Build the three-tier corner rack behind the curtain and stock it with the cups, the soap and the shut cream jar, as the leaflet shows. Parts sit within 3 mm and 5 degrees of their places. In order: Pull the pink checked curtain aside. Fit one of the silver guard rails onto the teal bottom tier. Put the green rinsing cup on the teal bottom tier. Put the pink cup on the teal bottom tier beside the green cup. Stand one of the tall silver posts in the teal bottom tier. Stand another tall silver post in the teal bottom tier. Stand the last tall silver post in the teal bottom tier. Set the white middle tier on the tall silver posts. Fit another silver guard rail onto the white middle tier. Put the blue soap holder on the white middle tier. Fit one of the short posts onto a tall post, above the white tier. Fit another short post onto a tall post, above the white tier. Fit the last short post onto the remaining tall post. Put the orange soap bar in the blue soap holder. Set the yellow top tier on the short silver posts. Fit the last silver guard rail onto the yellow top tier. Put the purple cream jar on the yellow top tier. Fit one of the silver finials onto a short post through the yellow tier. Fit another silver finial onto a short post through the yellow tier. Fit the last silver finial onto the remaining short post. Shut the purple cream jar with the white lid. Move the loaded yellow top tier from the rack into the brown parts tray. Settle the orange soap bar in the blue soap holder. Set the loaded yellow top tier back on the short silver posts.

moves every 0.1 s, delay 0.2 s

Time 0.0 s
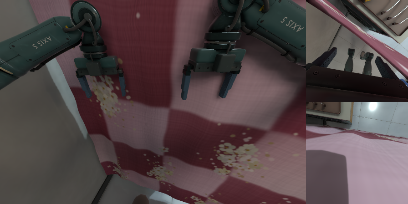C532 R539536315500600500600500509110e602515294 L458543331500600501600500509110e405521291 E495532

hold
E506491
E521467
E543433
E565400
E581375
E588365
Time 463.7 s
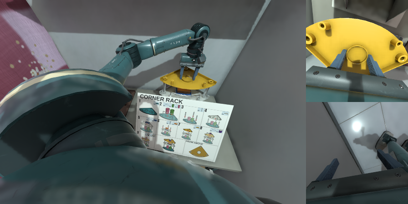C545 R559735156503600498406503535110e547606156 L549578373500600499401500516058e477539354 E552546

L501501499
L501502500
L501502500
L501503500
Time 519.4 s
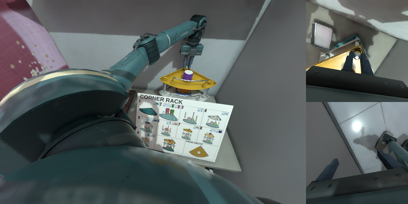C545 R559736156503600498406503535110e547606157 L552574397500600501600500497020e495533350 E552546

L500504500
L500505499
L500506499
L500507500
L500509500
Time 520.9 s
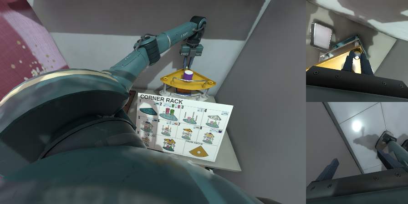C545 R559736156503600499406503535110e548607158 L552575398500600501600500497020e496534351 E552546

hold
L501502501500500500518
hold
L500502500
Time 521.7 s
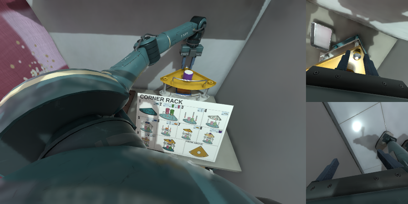C545 R559736156503600498406503535110e547606157 L552575397500600501600500497038e496534350 E552546

hold
L500489500
L499478500
L492472500500499500500
L480472501500498500500
L466481500500497500500
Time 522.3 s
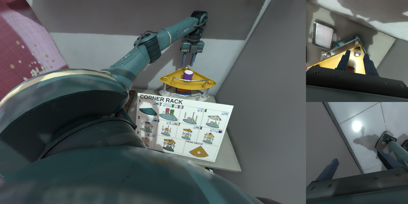C545 R559736156503600498406503535110e547606157 L552569397500600501600500497038e496531350 E552546

L455492498499496500500
L449498496499495500500
L447499494499495500500
L449500491500494500500
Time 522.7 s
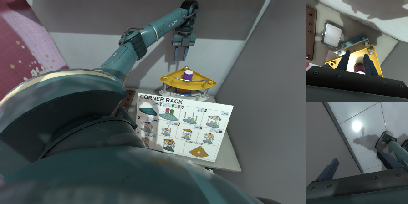C545 R559736156503600498406503535110e547606157 L536563397500600501600500502038e483530354 E552546

L450501490500493500500
L451504488499492500500
L450507485499491500500
L450508484499490500500
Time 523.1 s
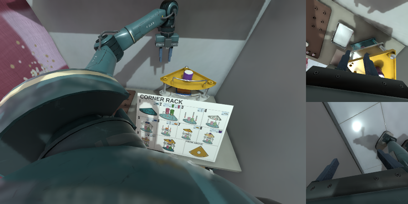C545 R559736156503600498406503535110e547606157 L515562393500600501599499511038e459533354 E552546

L450508484499490500500
L451509485499491501500
L451509486499491501500
L452511484499491500500
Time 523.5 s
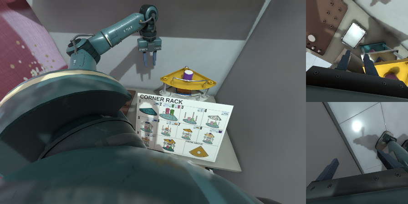C545 R559736156503600498406503535110e547606157 L494566387500600501597499525038e437535348 E552546

L454514481500491500500
L455518480500492500500e461495465
L455522480500493500500e464496463
L456523481499493500500
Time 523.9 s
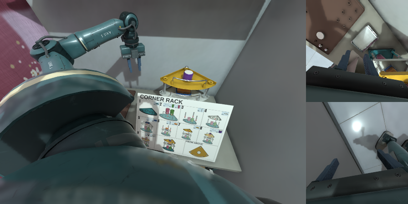C545 R559736156503600498406503535110e547606157 L474571380500600501593500537038e419533336 E552546

L457524481499493500500
L459524481500493500500
L461524480500493500500e479496462
L462523478500493500500e482498463
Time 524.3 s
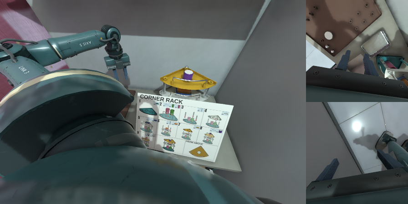C545 R559736156503600498406503535110e547606157 L455581372500600500588500547038e405530320 E552546

L464523477500493500500e485498463
L471524473500495500500e488498465
L479526468500497500500e490498466
L484529463500498500500e492499465
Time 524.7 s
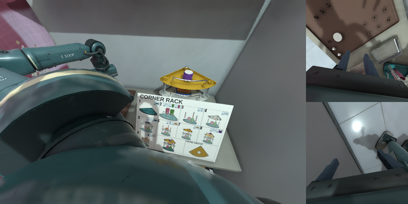C545 R559736156503600498406503535110e547606157 L440591362500600501583500556038e396528304 E552546

L485532459499498500500e493499464
L486533458499498500500e495499465
L488532459e498491471
L489533462500498500500e502477482
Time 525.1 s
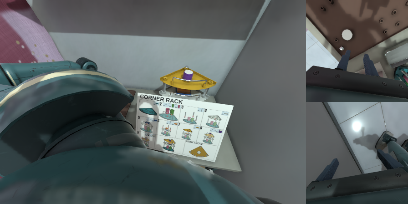C545 R559736156503600498406503535110e547606157 L432604346500600500581500558038e393528289 E552546

L488534465e505469497
L491538474e506475517
L495540483e506486533
Re499500499 L498537491e506496536
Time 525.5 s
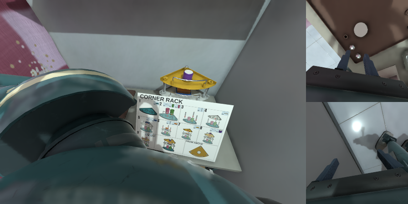C545 R559736156503600498406503535110e547606157 L427618331500600500580500560038e393520281 E552546

L499528494e505502529
L500515497e503503516
Le501501506
hold
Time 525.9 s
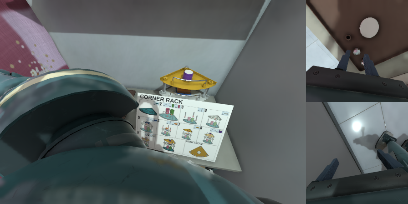C545 R559736156503600498406503535110e547606157 L427632326500600500580500560038e395517294 E552546

hold
hold
L500505500
L500510499
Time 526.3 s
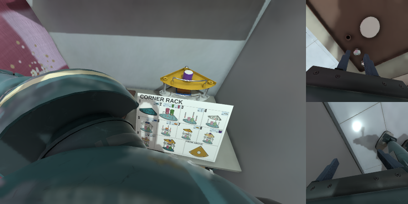C545 R559736156503600498406504535110e547606157 L427633326500600500580500560038e396518296 E552546

L500512500
L500510500
L500506501
L500502500
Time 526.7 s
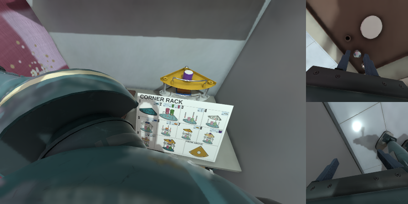C545 R559736156503600498406503535110e547606157 L427637326500600500580500560038e396520297 E552546

hold
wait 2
L500500500500499500462
hold
hold
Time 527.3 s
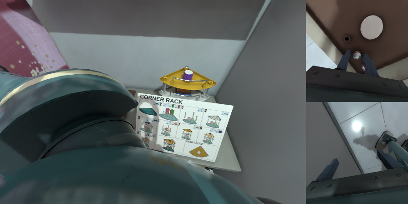C545 R559736156503600498406503535110e547606157 L427638326500600500580500560038e396521298 E552546

hold
hold
hold
hold
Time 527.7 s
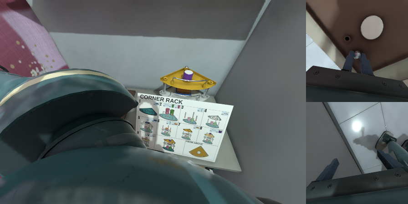C545 R559736156503600498406503535110e547606157 L427638326500600500580500560020e396521298 E552546

hold
L500489499
L501478501
L503471510501500501500e502483489
L507469521e502486494
L509470530e503491502
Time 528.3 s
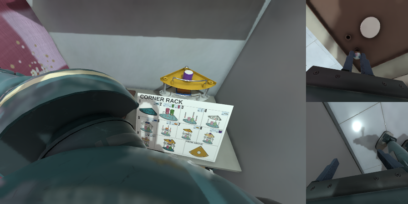C545 R559736156503600498406503534110e547606158 L427632327500600500580500560020e396517296 E552546

L510473536e503497509
L511475539e503502512
L511475539e503504514
L511475537e503505515
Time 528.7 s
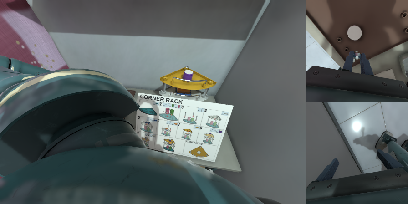C545 R559736156503600498406503534110e547606157 L431619340499600501580500560020e397513296 E552546

L513475537e504506517
L518478535e506507522
Re498500498 L525482532e508509526
L532484529e510511528
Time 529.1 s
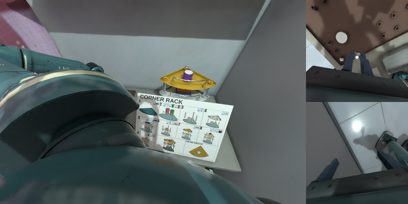C545 R559736156503600498406503535110e547606157 L436609356499600501580500560020e398515303 E552546

L536484526
L537484525
L537484525
L538483525
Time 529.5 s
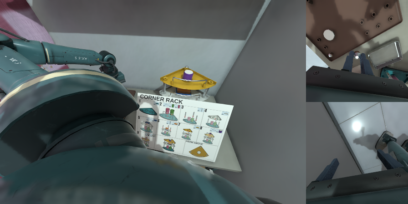C545 R559736156503600498406503535110e547606157 L450601368499600501580500560020e403519314 E552546

L538483525
L531486521
L521491514
L510495507
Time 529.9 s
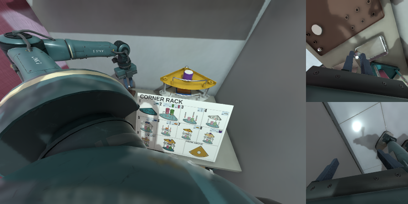C545 R559736156503600498406503535110e547606157 L466594378499600501580500560020e410525327 E552546

hold
hold
L500500500
L501499500
L507494500
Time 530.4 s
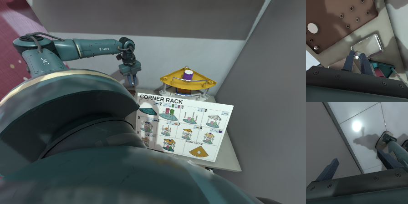C545 R559736156503600498406503535110e547606157 L470592381499600501580500560020e414528332 E552546

L515487501
L525479501
L532473501
L536471501
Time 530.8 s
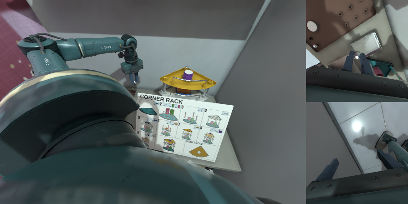C545 R559736156503600498406503535110e547606157 L474589381499600501580500560020e416529333 E552546

L536471501
L535471500
L533470498
L533469496
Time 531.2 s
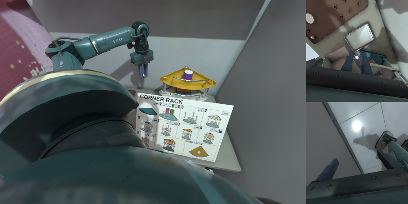C545 R559736156503600498406503535110e547606157 L489576381499600501580500560020e425534341 E552546

L534470495e535502517
L536473494e537499515
L537477493e536494513
L539486492e535493510
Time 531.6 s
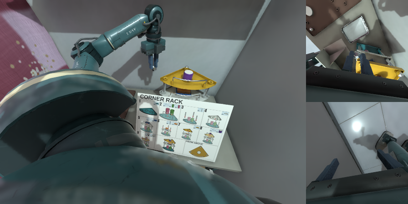C545 R559736156503600498406503534110e547606157 L503563380499600501580500561020e439538349 E552546

L542494491e534491508
Re498500497 L545499490e533488506
L546500489e533483504
L546501489e532481502
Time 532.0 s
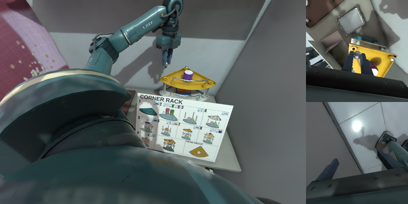C545 R559736156503600498406503534110e547607158 L520558376499600501580500560020e454535353 E552546

L545502490e534483500
L544502490
L544501488
L545501489
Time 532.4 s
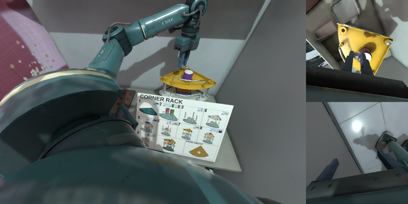C545 R559736156503600498406503535110e547606157 L540559371499600501580500561020e469527355 E552546

L545501490
L546501490
L546502490
L541510490
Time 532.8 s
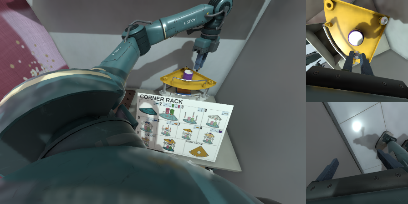C545 R559735156503600498406503535110e547606157 L559559367499600501580501561020e486525352 E552546

L534519491
L524523494
L514520496
L506511498
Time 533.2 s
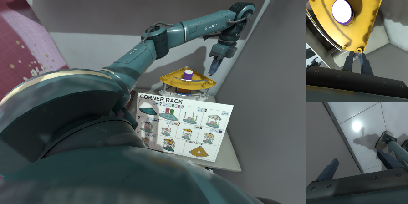C545 R559736156503600498406503535110e547606157 L575564363499600501580500560020e503526346 E552546

hold
L500500500
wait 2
L500502501
L500504502
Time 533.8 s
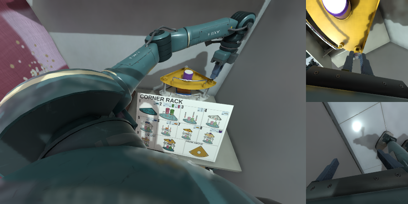C545 R559735156503600498406503535110e547606157 L577568362499600501580500560020e506528345 E552546

L500504502
hold
hold
hold
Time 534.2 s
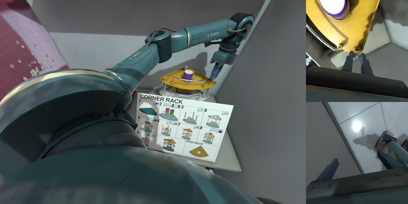C545 R559735156503600498406503535110e547606157 L577570362499600501580500560020e506528345 E552546

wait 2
L500500500
L500501500
L500502500
L500503500
L501503500
L501503500
L500503500
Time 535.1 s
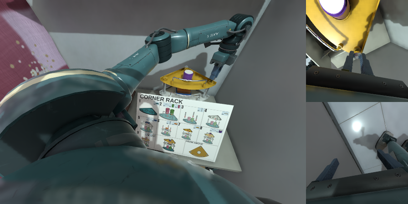C545 R559735156503600498406503535110e547606157 L578570362499600501580500560020e506529345 E552546

L500503501
L499503501
hold
L500502499
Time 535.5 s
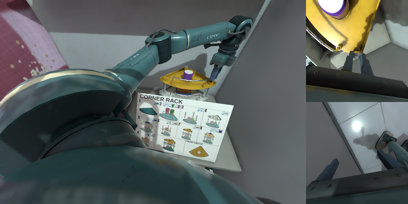C545 R559735156503600498406503535110e547606157 L578572363499600501580500560020e506529345 E552546

L500502499
L500503500
L500503500
L500503500
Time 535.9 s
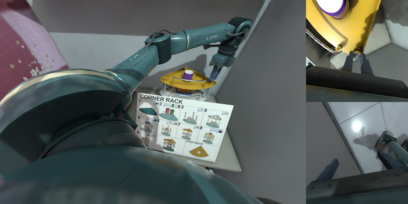C545 R559735156503600498406503535110e547606157 L578572362499600501580500560020e506530346 E552546

L500503501
L500503501
L500503501
L501504500
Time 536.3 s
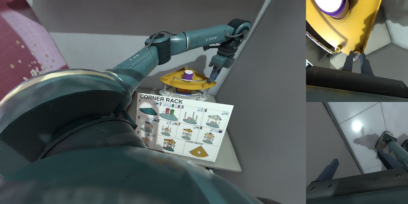C545 R559735156503600498406503535110e547606157 L578574363499600501580500560020e506530346 E552546

L501506500
L501506500
L500507500
L500509500
L501510501
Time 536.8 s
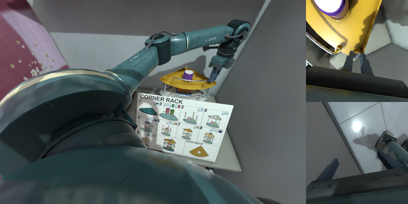C545 R559736156503600498406503535110e547606157 L578574363500600501580500560020e506531346 E552546

L501511501
L500512501
L500513501
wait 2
L500508501
L500503501
L500502501
